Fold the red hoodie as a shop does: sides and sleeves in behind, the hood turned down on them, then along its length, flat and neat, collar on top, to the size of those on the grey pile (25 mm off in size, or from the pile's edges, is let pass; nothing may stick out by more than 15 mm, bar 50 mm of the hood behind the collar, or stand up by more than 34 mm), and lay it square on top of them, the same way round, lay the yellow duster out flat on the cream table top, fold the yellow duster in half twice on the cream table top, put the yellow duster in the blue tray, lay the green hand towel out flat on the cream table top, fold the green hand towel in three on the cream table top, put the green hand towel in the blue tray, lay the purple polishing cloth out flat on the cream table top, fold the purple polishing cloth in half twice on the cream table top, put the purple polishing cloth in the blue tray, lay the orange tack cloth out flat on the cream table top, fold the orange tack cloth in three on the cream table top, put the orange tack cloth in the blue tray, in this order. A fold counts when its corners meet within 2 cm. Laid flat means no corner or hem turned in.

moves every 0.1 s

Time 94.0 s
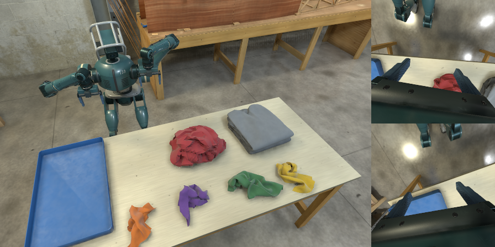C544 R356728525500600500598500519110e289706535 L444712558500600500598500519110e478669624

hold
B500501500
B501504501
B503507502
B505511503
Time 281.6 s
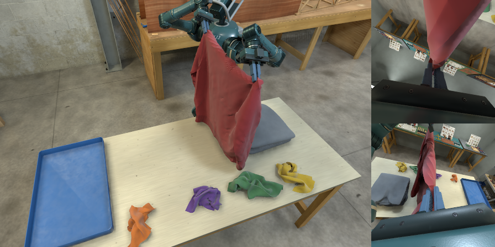C544 R530631561512553416420455460006e468640639 L572631443503557418595525521007e619645522

R476525493504502502500 L477526492501501503500
R475526492504502502500 L475525492500502503500e496503498
R475526492503502502500 L475525492500502503500
R475526492503502502500 L476525492501502503500
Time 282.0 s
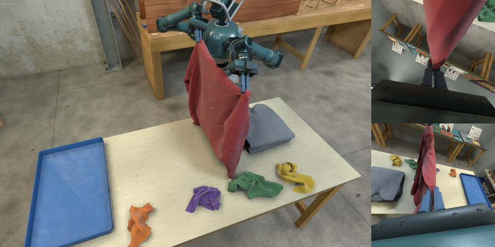C544 R521641558509557418420455460006e463647640 L563641439499558419594529519007e617647521

R475526493504502502500 L476526492501502503500
R476526493504502502500 L476526492500501504500
R476525494503502502500 L476525492500501504500
R476525493503502502500 L477524491501502503500
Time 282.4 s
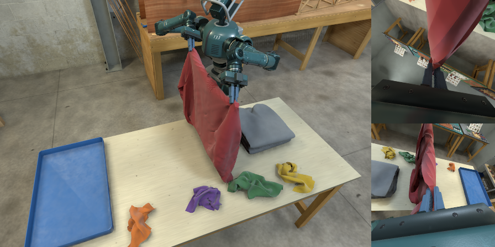C544 R509653554505561421420455460006e459654643 L551654435493559420593534517006e613649519

R475525492504502502500 L477525491501502503500
R474525492504502502500 L477526491501502503500
R474525492504502502500 L477526491500502503500
R473526493503502502500 L477526492500502504500
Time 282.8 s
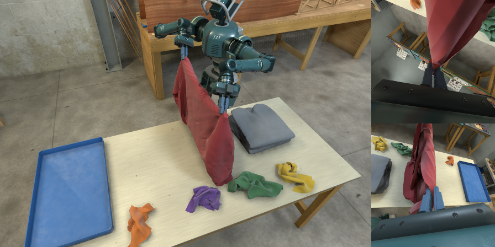C544 R498665549501566425420455460006e457660645 L541666431488560421591538515006e607650517

R474527493503502503500 L477526492501501504500
R474526494504502503500 L476526492501501503500e482501497
R474525494504502502500 L475526491500502503500
R474525494504502502500 L476525491500502503500
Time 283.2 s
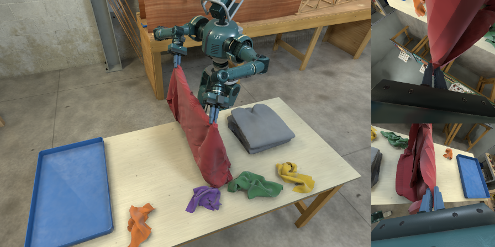C544 R487676546497569428420455460006e456665647 L530677428483561423590542513006e600651516

R474525493504502502500 L476525491501501503500
R475525493503502502500 L476524491501502504500
R475527493503502502500 L476524491500502504500
R476527493504502502500 L477524491500501503500
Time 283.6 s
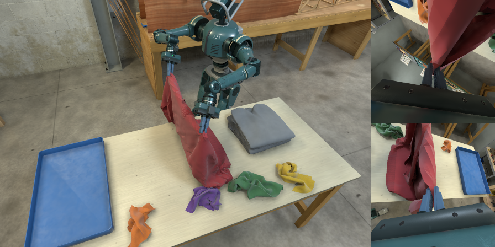C544 R477688542493573432420455460006e455670647 L519688424478561424588546512006e590655515

R477524494504502502500 L478523492501501503500
R485514497502501502500 L487514495500501502500
R495505500 L497504498
R499500501
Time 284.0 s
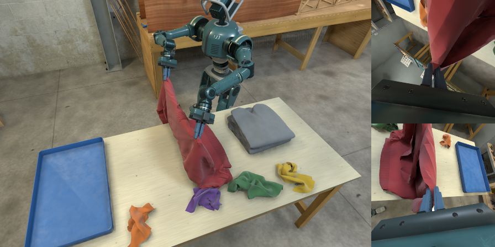C544 R472693540492574433421455460006e456672646 L514693422476561425587548511006e582659515

hold
hold
hold
hold
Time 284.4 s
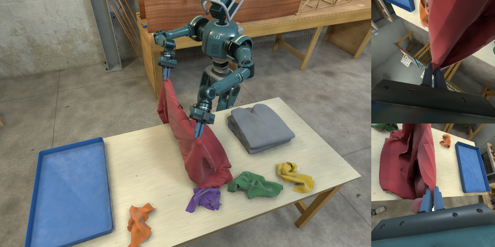C544 R472693540492574433421455460006e456672646 L514693422476561425587548511006e582659515

L501499500
hold
hold
hold
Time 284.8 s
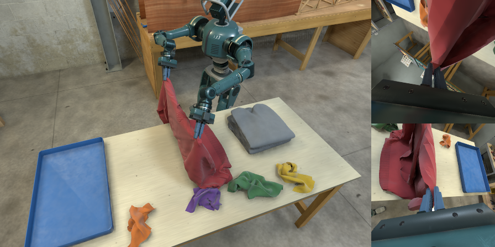C544 R472693540492574433421455460006e456672646 L514693422476561425587548511006e582659515

hold
hold
hold
R500500502 L502499500 B501500500
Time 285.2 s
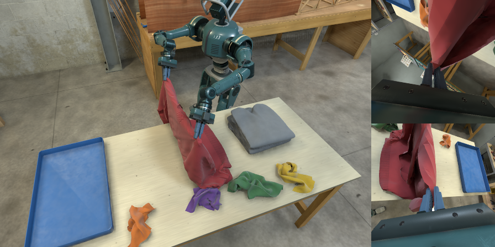C544 R472693540492574433421455460006e456672646 L514693422476561425587548511006e583659515

R501500502 L503499500 B502499500
R502500502 L504499500 B503499500
R503500502 L504499500 B504499500
R504500502 L505499501 B504499500
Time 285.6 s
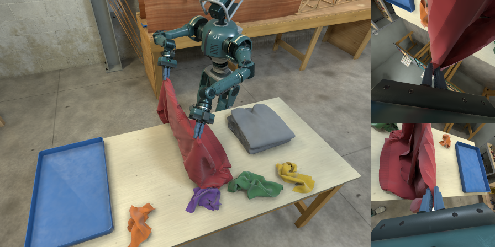C544 R472693540491574433420455460006e455672646 L514693422476561425587548511006e583658514

R504500503 L507499501 B505498500
R505499504 L508499501 B506498500
R506499504 L507499502 B507498500
R507500503 L509499502 B507498500
